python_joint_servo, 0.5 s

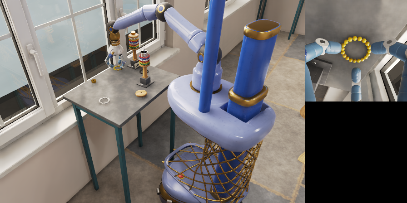R joints 6 64 42 64 -41 65 28, 638 148 819, 0 0 -100, 99 14 0, 53, tips 0 -35 136, 30 17 135, -30 18 136. Torso joints 500. Base. Camera -609 891 1609, 62 -51 -60, -64 -76 -2
arm.servo_j([0.103, 1.121, 0.726, 1.123, -0.721, 1.141, 0.480])
arm.gripper.move(0.053)
arm.move_thumb(0.000, -0.035, 0.136)
arm.move_index(0.030, 0.017, 0.135)
arm.move_middle(-0.030, 0.018, 0.136)
torso.move(0.500)
base.move(0.000, 0.000, 0.000)

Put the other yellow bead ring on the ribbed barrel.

arm.servo_j([0.100, 1.135, 0.718, 1.123, -0.724, 1.126, 0.481])
arm.move_index(0.030, 0.018, 0.136)
arm.move_middle(-0.030, 0.017, 0.136)
